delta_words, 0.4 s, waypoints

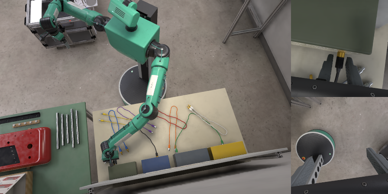R -644 1171 856, 0 100 0, -85 0 53, 110. L -275 1479 36, 8 90 -42, -98 0 -18, 26. Base. Camera 1546, -3 94 35, 100 3 0

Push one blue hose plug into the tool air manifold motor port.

R away 1 tipaway 0 L right 2 up 27 away 20 tipaway 0 B500500500
